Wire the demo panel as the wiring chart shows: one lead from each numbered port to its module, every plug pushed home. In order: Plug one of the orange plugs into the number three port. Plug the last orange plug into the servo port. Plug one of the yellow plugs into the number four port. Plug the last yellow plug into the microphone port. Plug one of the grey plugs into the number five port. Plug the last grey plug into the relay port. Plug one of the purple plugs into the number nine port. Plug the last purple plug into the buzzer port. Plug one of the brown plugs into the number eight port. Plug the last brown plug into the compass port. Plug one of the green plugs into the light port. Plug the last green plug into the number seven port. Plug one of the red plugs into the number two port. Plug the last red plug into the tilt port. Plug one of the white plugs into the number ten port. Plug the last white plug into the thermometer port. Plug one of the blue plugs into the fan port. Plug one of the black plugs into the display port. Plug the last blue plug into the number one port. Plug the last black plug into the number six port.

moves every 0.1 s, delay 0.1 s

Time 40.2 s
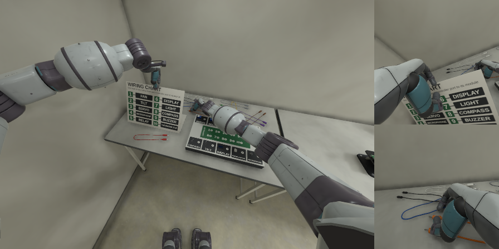C551 R506681447438574527540500592008t525538633i526579635m509554593e586614311 L456607414500600500499500400009t524463633i526420635m508446593e365553313 E500551

R508505514t498499500
R508505513
R508504511t497500500
R506502507t496500500
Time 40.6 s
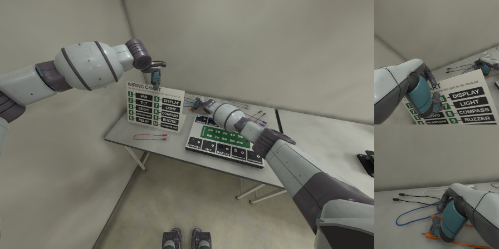C551 R509682452439574526540501592009t526537633i526579635m509554593e584611314 L456608413500600500499500400009t524463633i526420635m508446593e365553313 E500551

Rt499500500
hold
Rt501500500
R500501500
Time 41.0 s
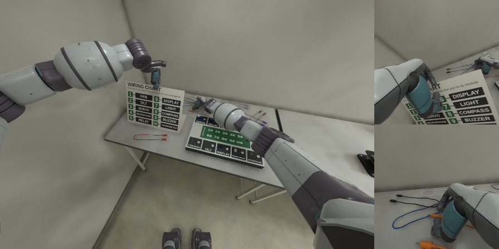C551 R511683454439574527540500592009t523537633i526579635m509554593e583610315 L456607413500600500499500400009t524463633i526420635m508446593e365553313 E500551

hold
hold
hold
hold
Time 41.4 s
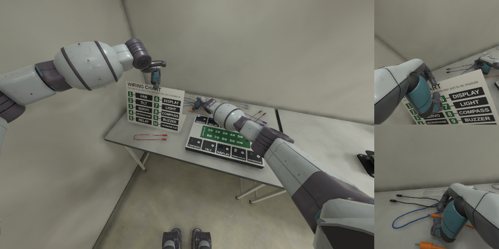C551 R511683454439574527540500592009t524537633i526579635m509554593e583610315 L456607413500600500499500400009t524463633i526420635m508446593e365553313 E500551

hold
R499503500500505500500
R498506500500509500500
R497508499500509500500
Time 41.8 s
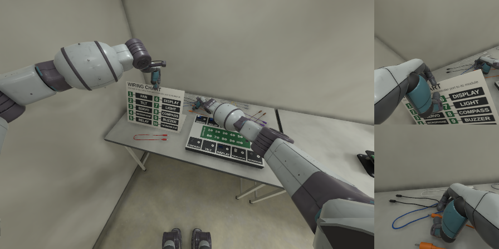C551 R511683454439574528542500591009t524537633i526579635m509554593e582611315 L456607413500600500499500400009t524463633i526420635m508446593e365553313 E500551

R498510500500507500500
Rt499499501
R499510500t499499502
Ri500501501
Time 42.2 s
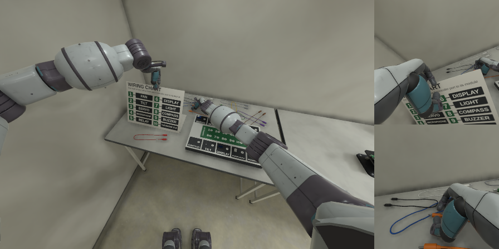C551 R510683455442574534550500586008t525538632i526579634m509554593e578616313 L456607414500600500499500400009t524463633i526420635m508446593e365553313 E500551

Rt498498502m499500501
Rt498498502
R499510500t497497503i499501502
hold
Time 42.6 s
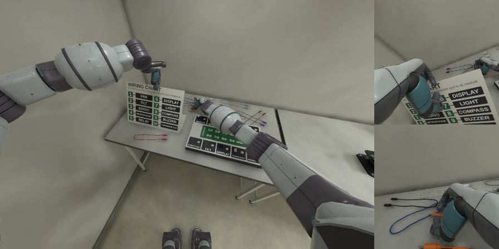C551 R510683455442574534551500586008t526539632i527579634m508554593e578616313 L456608414500600500499500400009t524463633i526420635m508446593e365553313 E500551

hold
Rt496496503
Rm501500500
R499508501
